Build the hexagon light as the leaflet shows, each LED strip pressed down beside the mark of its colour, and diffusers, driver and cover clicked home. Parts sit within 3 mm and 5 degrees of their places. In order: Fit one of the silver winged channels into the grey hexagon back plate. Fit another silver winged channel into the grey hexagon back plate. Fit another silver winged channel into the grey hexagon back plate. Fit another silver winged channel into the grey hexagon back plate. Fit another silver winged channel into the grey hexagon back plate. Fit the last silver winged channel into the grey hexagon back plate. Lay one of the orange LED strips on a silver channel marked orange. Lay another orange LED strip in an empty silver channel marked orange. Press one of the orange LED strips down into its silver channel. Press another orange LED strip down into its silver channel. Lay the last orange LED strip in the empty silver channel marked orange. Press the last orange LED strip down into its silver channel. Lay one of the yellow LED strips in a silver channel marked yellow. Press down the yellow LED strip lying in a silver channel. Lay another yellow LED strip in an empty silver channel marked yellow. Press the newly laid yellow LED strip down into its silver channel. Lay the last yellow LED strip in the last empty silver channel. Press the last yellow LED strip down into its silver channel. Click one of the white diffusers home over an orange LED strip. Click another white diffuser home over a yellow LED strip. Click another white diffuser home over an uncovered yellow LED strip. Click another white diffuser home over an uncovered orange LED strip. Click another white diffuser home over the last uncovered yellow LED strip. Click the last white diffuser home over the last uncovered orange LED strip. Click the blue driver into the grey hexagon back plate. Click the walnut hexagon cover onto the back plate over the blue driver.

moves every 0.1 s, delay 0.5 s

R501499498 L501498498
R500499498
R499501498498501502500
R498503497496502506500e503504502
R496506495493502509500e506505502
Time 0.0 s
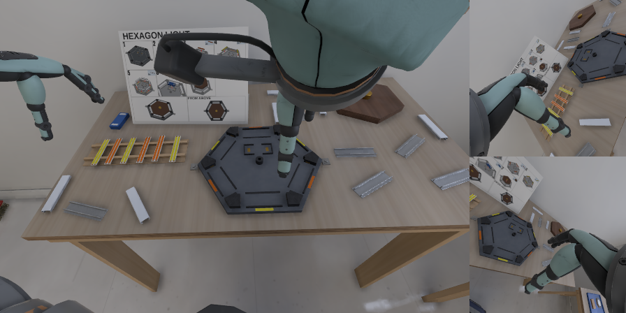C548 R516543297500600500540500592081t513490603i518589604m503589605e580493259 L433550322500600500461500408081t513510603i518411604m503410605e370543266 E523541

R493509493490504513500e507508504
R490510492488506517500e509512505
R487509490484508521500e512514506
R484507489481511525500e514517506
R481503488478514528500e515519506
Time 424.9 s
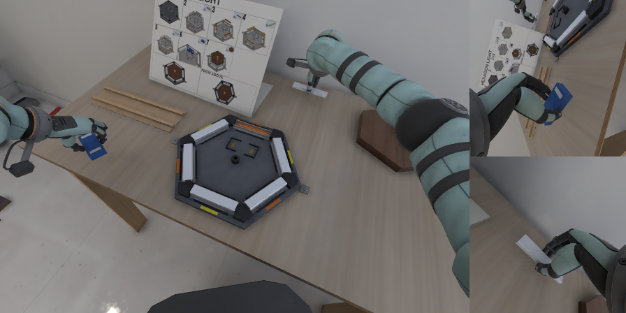C554 R565608400501600501548499588021t513523604i518556605m504557605e583560309 L417601334481596523423500436031t512483604i518439605m503438605e375575247 E492546

R480497463
R477498464e501496500
R474499467498499500500
R471499471498499499500
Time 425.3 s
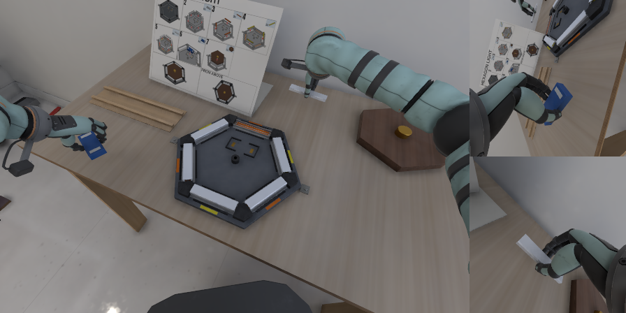C554 R558601385501600502548498588021t513523604i518556605m504556605e594558305 L417600334481596523423500436031t512483604i518439605m503438605e375575247 E492546

R467501478498499499500
R463503486498499499500
R462505493498499498500
R463506500499498498500
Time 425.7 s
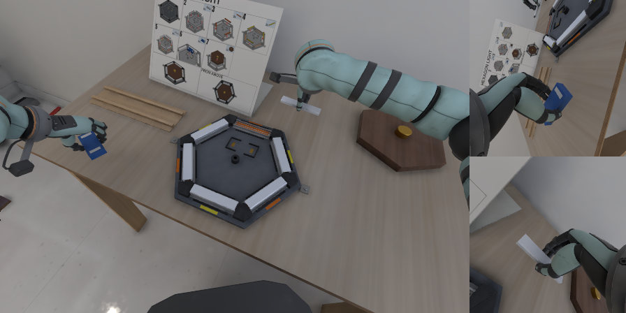C554 R549600369501600502548498588021t513523604i518556605m504556605e598557303 L417600334481596523423500436031t512483604i518439605m503438605e375575247 E492546

R469507503499498499500
R476508502499499499500
R483508501500499499500
R490509501
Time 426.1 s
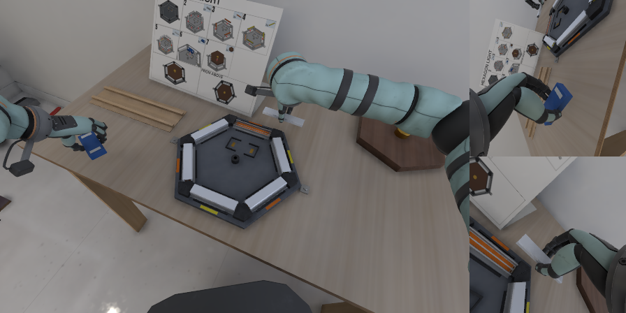C554 R534601360502600500546499589021t513523604i518556605m504556605e591557307 L417601334481596523424500436031t512483604i518439605m503438605e375575247 E492546

R495508500
R497506499
R499504499
hold
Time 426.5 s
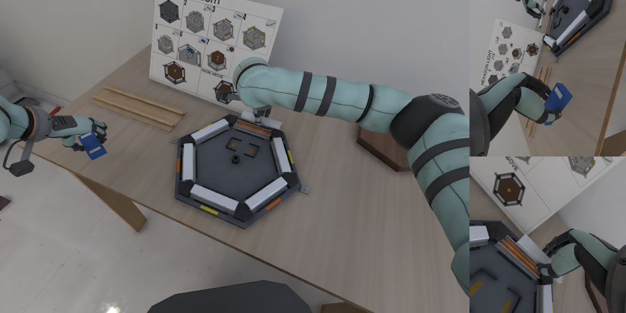C554 R520605361505600497544500590021t513523604i518556605m504556605e577560311 L417601334481596523424500436031t512483604i518439605m503438605e375575247 E492546

R501500499
hold
hold
hold
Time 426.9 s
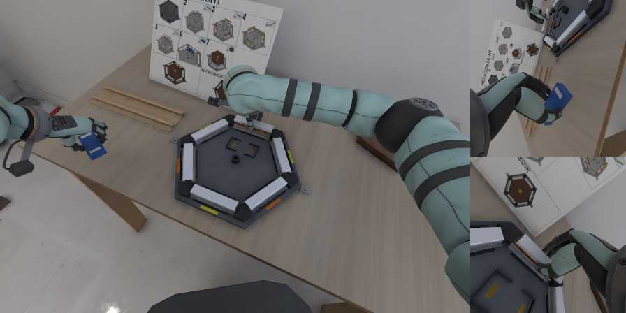C554 R516609361506600498544500590021t513523604i518556605m504556605e573562312 L417601334481596523424500436031t512483604i518439605m503438605e375575247 E492546

hold
hold
R501499500
hold
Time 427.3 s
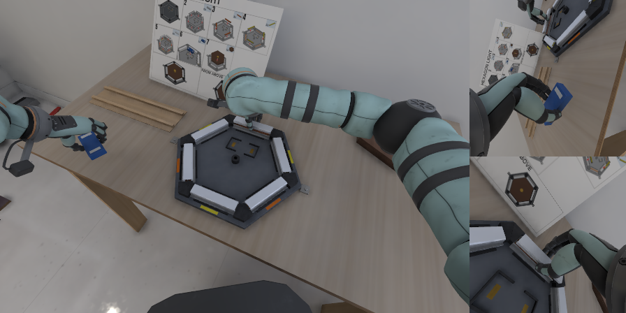C554 R516610362506600498544499590021t513523604i518556605m504556605e573563312 L417601334481596523424500436031t512483604i518439605m503438605e375575247 E492546

hold
R501498499
hold
Lt503487498i500510498
R501499500500499499500
R501500501500499498500
R501500500
R501500500501499498500 Lt500486497m500503500
R501501500
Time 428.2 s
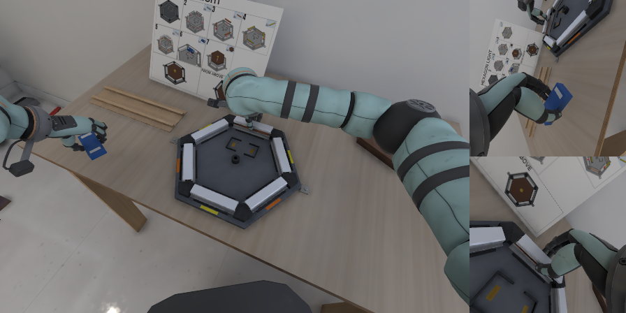C554 R516610362506600498544499590021t513523604i518556605m504556605e573563312 L417601334481596523424500436031t513483604i518439605m503438605e375575247 E492546

R501501500500500500500
hold
R500499499
hold
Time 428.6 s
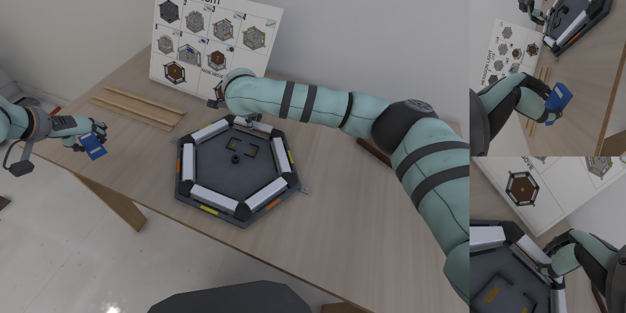C554 R516611362508600498543498590021t513523604i518556605m504556605e572563312 L417601334481596523424500436031t514483605i519439605m503439605e375575247 E492546

R500498499
R500499499501500501500
R501500499501500502500
R502500499501500502500
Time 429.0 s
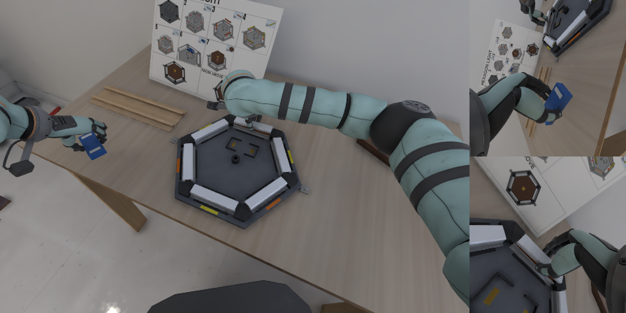C554 R516612363509600498542498591021t513523604i518556605m504556605e572563312 L417601334481596523424500436031t513483605i519439605m503438606e375575247 E492546

R502500499501500502500
R501500499501500502500
R501500499501500502500
R501500499
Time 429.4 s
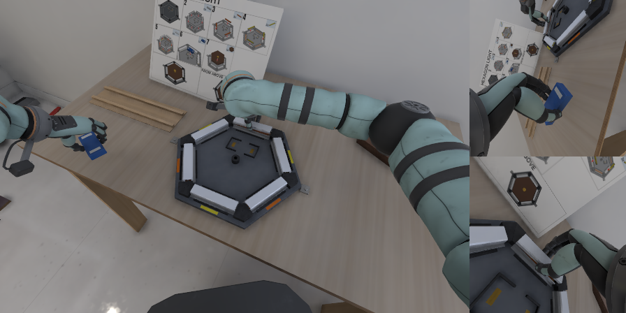C554 R516612363508600499542498591021t513523604i518556605m504556605e572564312 L417601334481596523424500436031t513483605i519439605m503438606e375575247 E492546

R501500499501500501500
R501500499
R502500499500500501500
R502500499
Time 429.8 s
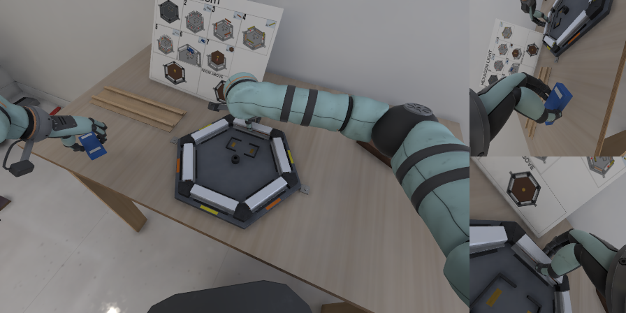C554 R516613363505600500542498591021t513523604i518556605m504556605e573564311 L417601334481596523424500436031t513483605i519439605m503438606e375575247 E492546

R501500499
R501500499
hold
hold
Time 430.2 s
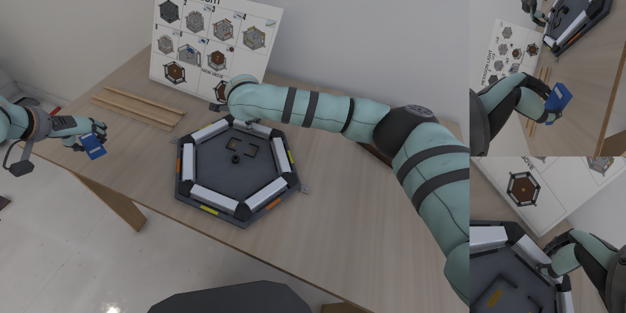C554 R516613363504600501542497590021t513523604i518556605m504556605e574565311 L417601334481596523424500436031t513483605i519439605m503438606e375575247 E492546

Rt500510498i500494498m500496498
R501500498t501516496i499490497m500494497
R501501498t501517495i499489497m500494497
R501501499t501517495m500493498
R501501499i500488497
R501502499
hold
R501503499
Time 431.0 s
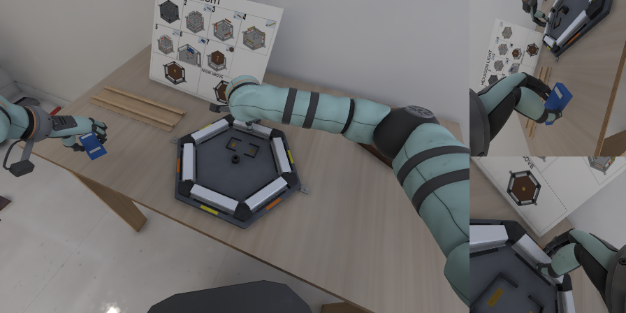C554 R516614363503600501543498590019t513524604i517555605m504556604e574565311 L417601334481596523424500436031t513483605i519439605m503438606e375575247 E492546

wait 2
R501502499t501513496i500492497m500495498
R501500499t500504499i500497499m500498499
R501499499t500499500i500501500m500501500 Lm500504498
R501498499t500499500i500501500m500501500
Rt500499500i500502500m500502500
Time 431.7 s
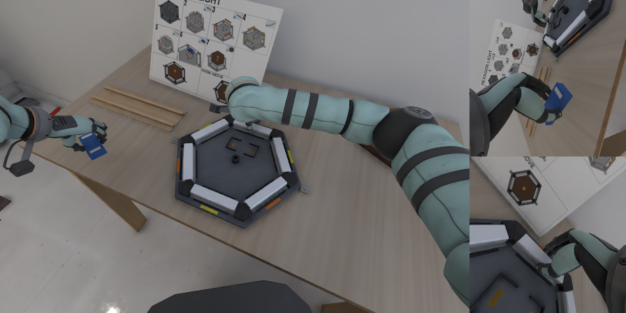C554 R516614363503600501543497590019t513524604i518555605m503555605e574566311 L417601334481596523424500436031t513483605i519439605m503438606e375575247 E492546

Rt500498500i500502500m500503500
Rt500494500i500506500m500506500
Rt500493500i500507500m500506500
hold
hold
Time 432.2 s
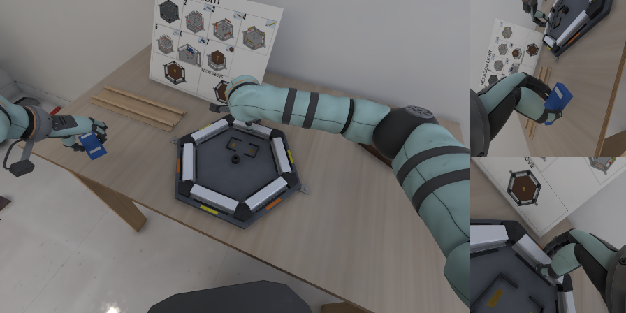C554 R516614363503600501543498590022t512522604i518556605m503557605e574566311 L417601334481596523424500436031t513483605i519439605m503439605e375575247 E492546

R501495498 L504498499
R502490498 L508498499
R505482497500499500500 L514498501
R508476496500498500500t500499500i500501500m500502500 L520497503
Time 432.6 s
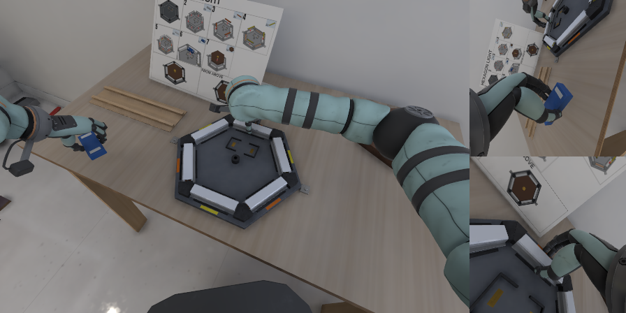C554 R516614363503600501543498590034t512516604i518563605m503563605e574566311 L417601334481596523424500436031t513483605i519439605m503439605e375575247 E492546

R516472493500496501500 L528497504
R525471490499494501500t500497500i500502500m500503500 L533497504
R534477488499492500500 L536495505
R540483486499491501500t500497500i500503500m500502500 L537494505
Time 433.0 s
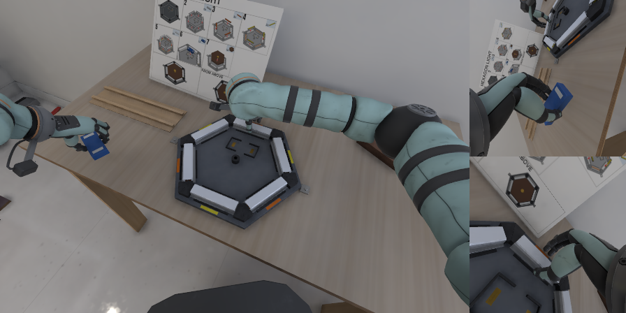C554 R517611363503600501542498591037t512514604i518564605m503564605e575565311 L419601334481596523424500436031t513483605i519439605m503439605e375575248 E492546

R542488485499490501500 L536495505e519506524
R542491486499490500500t501498500i500503500m500502500 L535495504
R543493489499490501500 L535496503
R544495491500490501500t500498500i500502500m500503500 L535498503
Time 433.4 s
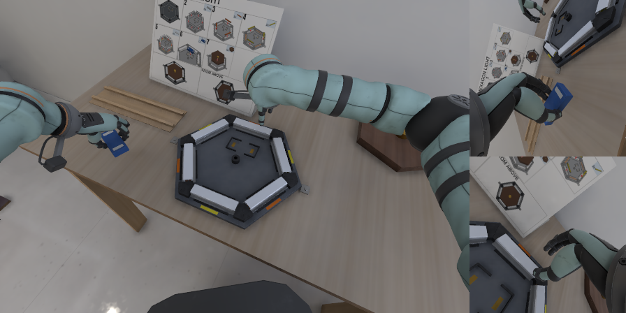C554 R525600359502600501535498594040t512513604i518566605m503566605e584559309 L432600336481596522424500435031t513483605i519439605m503439605e379577255 E492546

R544496494500490500500t500498500 L535498504500499500500
R544496496499490500500t500498500i500502500 L535498505501498500500
R545496497499490500500 L535498505501497500500e528505521
R545497498500490500500t500498500m500501500 L535497504501496500500
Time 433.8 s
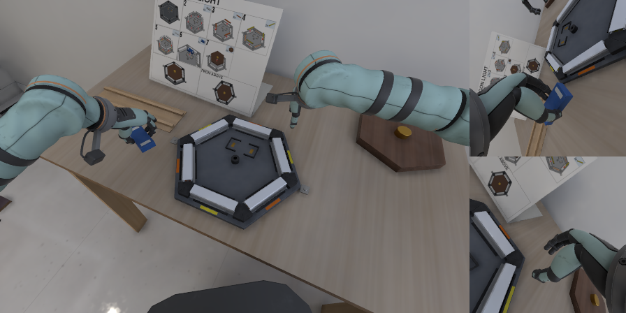C554 R543596353501600501521499598045t513510604i518569605m503568605e603555299 L448599339481596522424500435031t513483605i519439605m503439605e386578265 E492546

R544497500500490500500 L535497503501496500500
R543497501500490500500i500501500m500502500 L534499503501495500500
R543497503500490500500 L533500503501493500500
R542497504500490500500t500499500i500501500 L533499503501492500500
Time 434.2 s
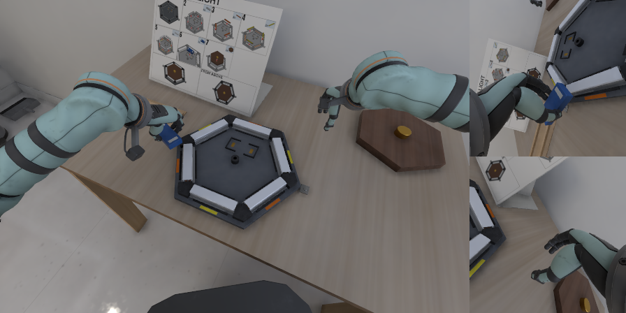C554 R563594351500600500505500600049t513509604i518570605m503570605e619549283 L463599341480595522425500434031t513483605i519439605m503439605e396579275 E492546

R542498506500491500500 L534500503501491501500
R542499507500491500500t500499500i500501500 L534502502502489501500
R542500505501490500500 L534503502502488501500
R542502504501490499500t500499500i500501500 L533504501502489501500
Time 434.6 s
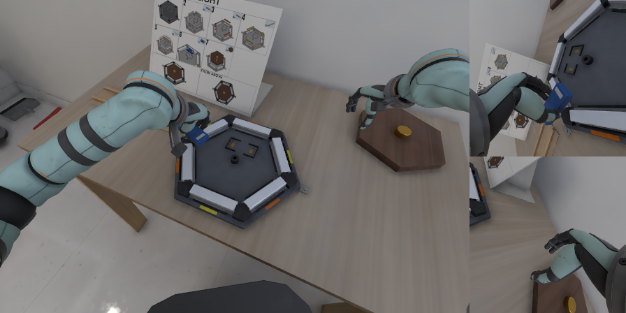C554 R582594352500600500489500599052t513507604i518571605m503572605e627540269 L479599343478595521431500428031t513483605i519439605m503439605e409580284 E492546

R539504503500491499500 L529508501502490501500
R534507502500492500500t500499500i500501500m500501500 L524513501501491500500
R527509501500494499500 L517516500501494500500
R520512501500495499500 L509515500501496500500
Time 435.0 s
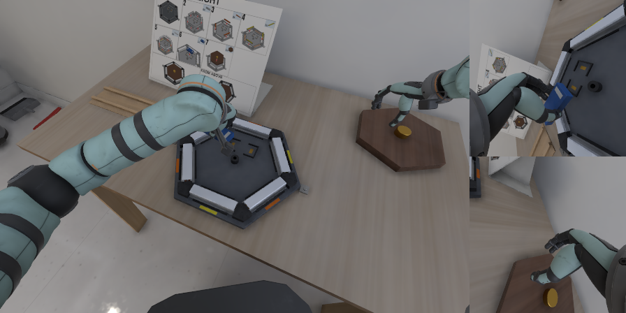C554 R602594355499600500475500597053t513506604i518572605m503572605e629536263 L494600345473594519443500418031t513483605i519439605m503439605e425579290 E492546

R513512500 L504513500
R508510499501498499500 L501511499500499500500
R505507498 L500507499
R502505498 L500504499
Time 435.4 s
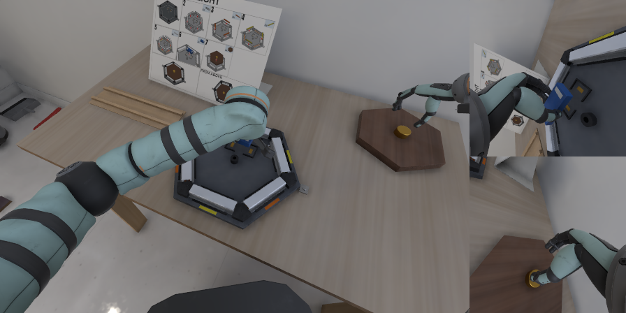C554 R618597356499600500462499593055t513506604i518573605m503573605e629540264 L506605346469594516456500410031t513483605i519439605m503439605e440579292 E492546

R501502499
R499500499 L499500499
hold
R499498498
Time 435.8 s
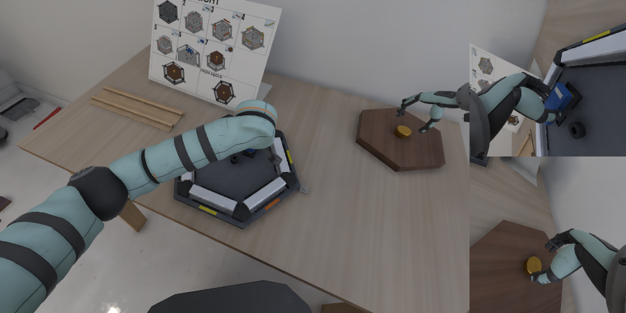C554 R624603357499600501458499591055t513505604i518573605m503573605e629546265 L508611346468594515459500409031t513483605i519439605m503439605e444581291 E492546

hold
hold
hold
hold
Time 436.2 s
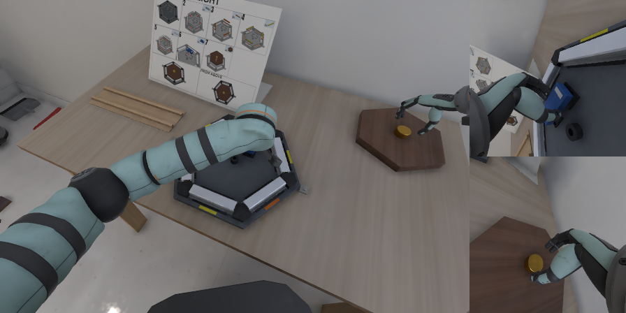C554 R625604357500600501458499591055t513505604i518573605m503573605e628547265 L509613346468594515459500409031t513483605i519439605m503439605e444582290 E492546

R498497499
R497497499 L498498499
hold
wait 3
L499499498
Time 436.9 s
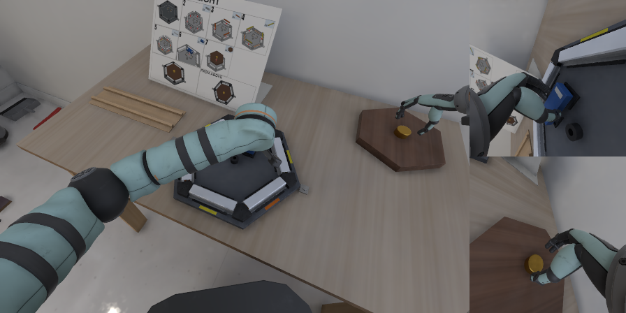C554 R625604357500600501458499591055t513505604i518573605m503573605e628547265 L509613346468594515459500409031t513483605i519439605m503439605e444582290 E492546

R499498498 L499500498500499500500
L499501499
Li499510497m500503500
L499500498
L499500498
L499500498
L500500498
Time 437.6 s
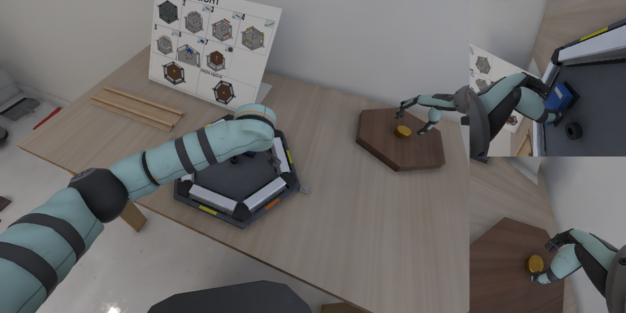C554 R625604357500600501458499591055t513505604i518573605m503573605e629547265 L508613346468594515459500409031t513483605i519439605m503439605e444582290 E492546

L500500499
L499500499
L499500499
L499501498
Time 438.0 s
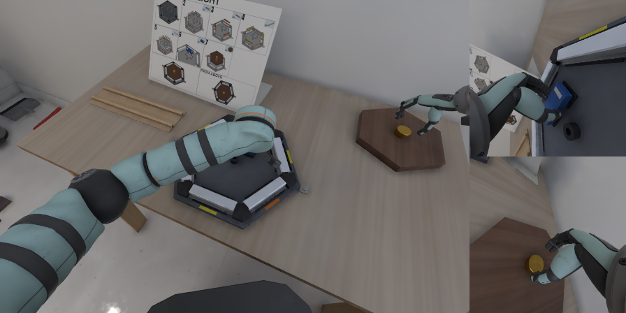C554 R625604357500600501458499591055t513505604i518573605m503573605e629547265 L508614346468594515459500409031t513483605i518440605m503438605e444582290 E492546

hold
L499500499
L499498499
hold
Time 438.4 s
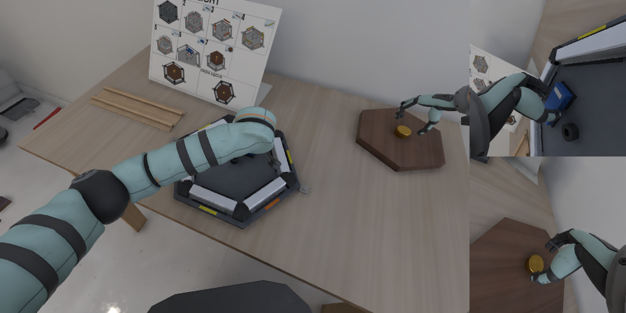C554 R625604357500600501458499591055t513505604i518573605m503573605e629547265 L508615346468594515459500409031t513483605i518440605m503438605e444583290 E492546

hold
hold
hold
hold
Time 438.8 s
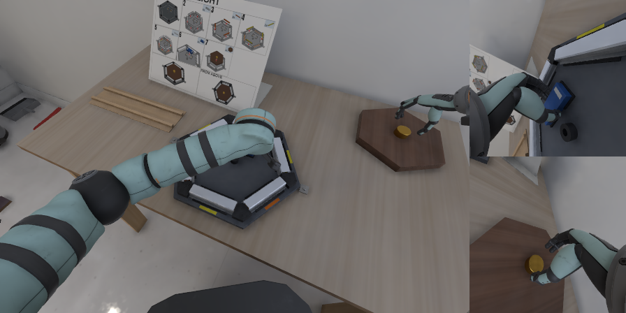C554 R625604357500600501458499591055t513505604i518573605m503573605e629547265 L508615346468594515459500409031t513483605i518440605m503438605e444583290 E492546

Lt500492499i499505499m500502500
Lt500499500i500501500m500501500
Lt500501500i500499500m500499500
Lt500501500i500499500m500498500
Lt500502500i500498500m500497500
Lt500503500i500498500m500497500
Lt500504500i500496500m500497500
Li500498500
Li500498500
hold
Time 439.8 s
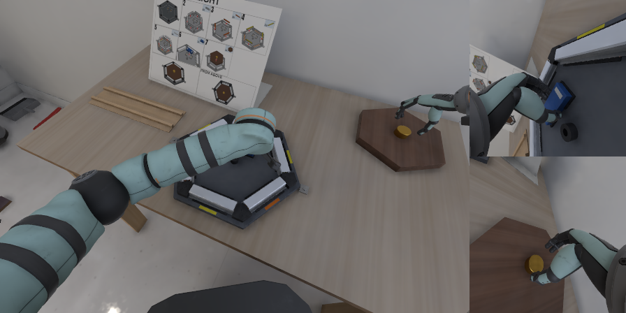C554 R625604357500600501458499591055t513505604i518573605m503573605e629547265 L508615346468594515459500409036t513485605i518437605m503436606e444583290 E492546

Lt500500499
hold
Lt500499500i499500500
Lm500500499
hold
L499497499
L499493499
R499499499 L498487499
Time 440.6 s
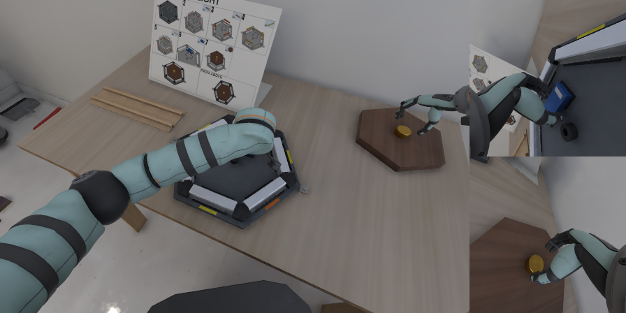C554 R625604357500600501458499591055t513505604i518573605m503573605e629547265 L508615346468594515459500409042t513488604i518434605m503433606e444583290 E492546

R499500499 L497480499500501500500
R500500499 L493473499499503499500
R500500499 L485468498498506498500e483488506
R499500498 L478469498497509497500e472485507
R499501498 L473475499496511496500
R499501499 L470482500495512495500
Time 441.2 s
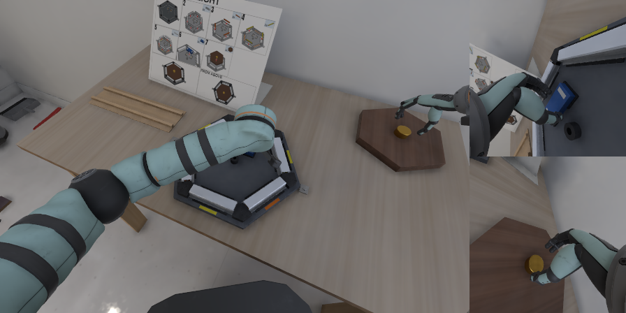C554 R625604357500600501458499591055t513505604i518573605m503573605e629547265 L508612346468594515459500409041t513488605i517434605m503433605e444582290 E492546

R499501499 L470488500495513495500
R499502499 L470492500495513495500
R500501499 L470495500495512495500
R500501499 L470498500495512495500
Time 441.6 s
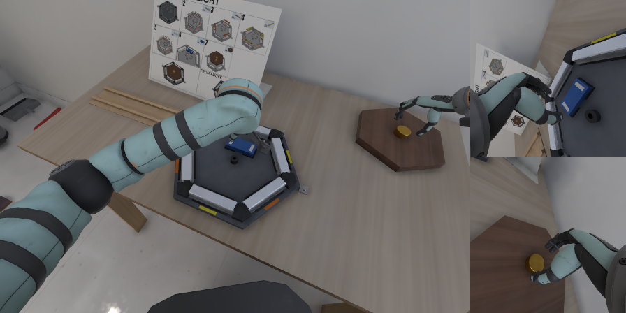C554 R625606357500600501458499591055t513505604i518573605m503573605e628548265 L503600346472595515451499413041t513488605i517434605m503433605e436578293 E492546

R500501499 L469499501495513496500
R499501499 L469500501495513496500
R499501499 L469501501496513496500
R499501499 L468500500497514497500
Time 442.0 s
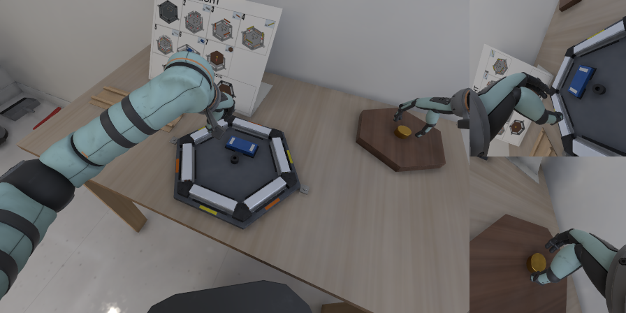C554 R625607357500600501458499591055t513505604i518573605m503573605e629549266 L490595346482598513435498424041t513488605i517434605m503433605e422577291 E492546

R499501498 L467500499497514497500
R499501498 L467500500497514498500
R499501498 L467500500497514498500e493498496
R499502498 L467500501497514498500
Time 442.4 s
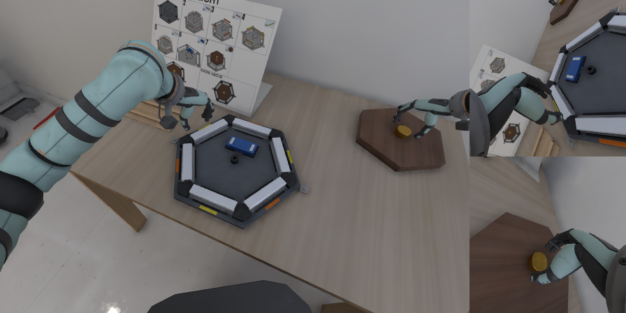C554 R625608357500600501458499591055t513505604i518573605m503573605e628550266 L477595347491599508421497439041t513488605i517434605m503433605e411577286 E492546

R500502498 L466500501498514499500
R500501499 L467501501498513500500
R500500499 L470501501499512500500
R500500499 L473501501499511500500
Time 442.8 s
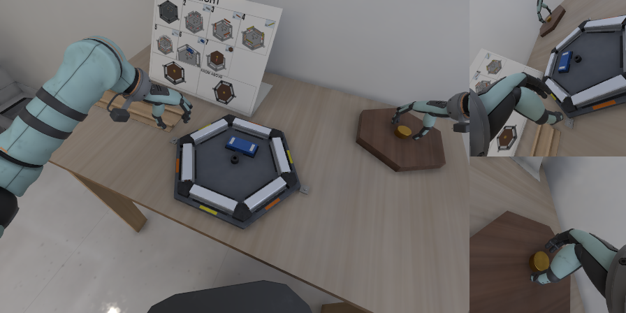C554 R625610357500600501458499591055t513505604i518573605m503573605e629550266 L464596347497600505409499458041t513488605i517434605m503433605e403577282 E492546

R499500499 L476502499499510500500
R499500499 L481502499500508500500
L485501499500506500500
R499499498 L488500500500504501500
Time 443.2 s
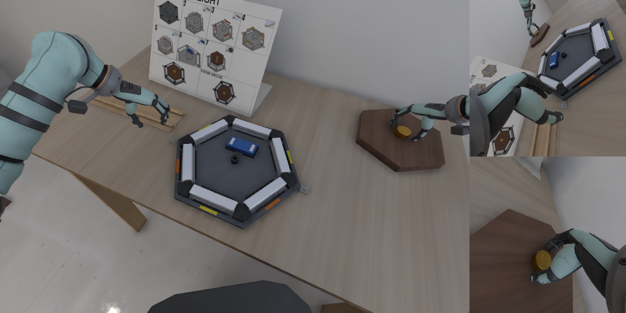C554 R625611357500600501458499591055t513505604i518573605m503573605e628551266 L449597348500600502402500478041t513488605i517434605m503433605e400575281 E492546

L492499500500503501500
L495499499
L496499499500501500500
hold
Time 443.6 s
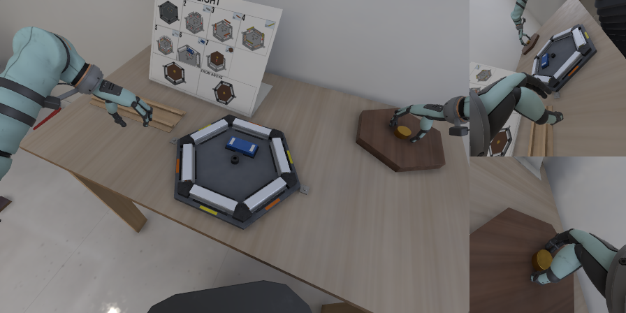C554 R626612357500600501458499591055t513505604i518573605m503573605e628552266 L439598349501600501400501493041t513488605i517434605m503433605e399573281 E492546

hold
hold
Rt500506500i500494500m500495500
R499499498t500511500i500488500m500490500
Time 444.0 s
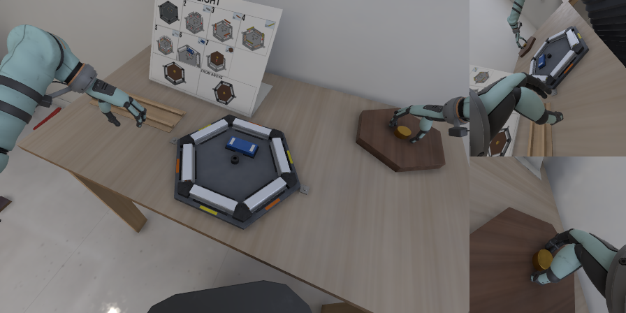C554 R625613357500600501458499591055t513505604i518573605m503573605e628552266 L435598349500600501400500498041t513488605i517434605m503433605e399571282 E492546

Rt500513500i500487500m500488500
Rt500511500i500488500m500489500
Rt500509500i500495500
Rt500499500i500499500m500501500
Rt501508498i499494498m500499499
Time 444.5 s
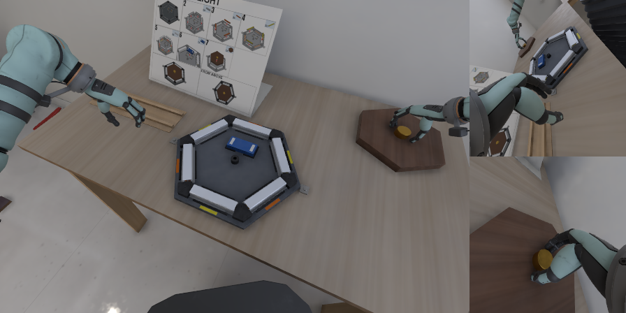C554 R625613357500600501458499591050t513508604i518570605m503571605e628552266 L435598349500600500400500499041t513488605i517434605m503433605e399571282 E492546

Rt502519495i499487497m501495498
Rt502526492i499482495m501491498
hold
Rt502526492i499481495m500491498
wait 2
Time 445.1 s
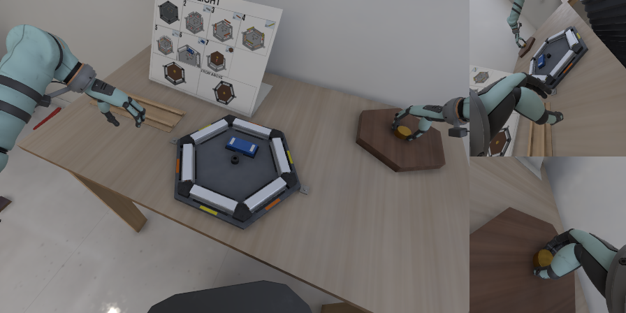C554 R625613357500600501458499591032t513517604i518561605m503562605e628552266 L435598349500600500400500499041t513488605i517434605m503433605e399571282 E492546

hold
R500497499
R500495499
R499493499
R499491499
R499491498
R499491498
R499493499
hold
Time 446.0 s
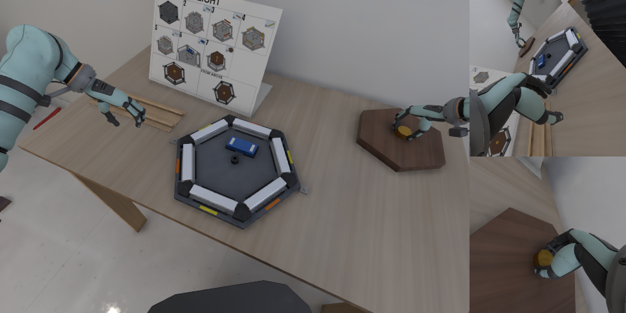C554 R626613357500600501458499591030t513518604i517560605m503560605e628552266 L435598349500600500400500499041t513488605i517434605m503433605e399571282 E492546

hold
R498494497
R496491496
R493487495500499500500
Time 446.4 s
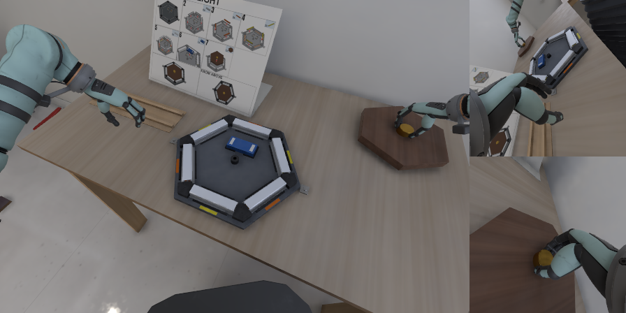C554 R626610357500600501458499591030t513518604i517560605m503560605e629551266 L435598349500600500400500499041t513488605i517434605m503433605e399571282 E492546

R488483493
R480482492500498500500
R473482492500496500500
R469484491500496500500
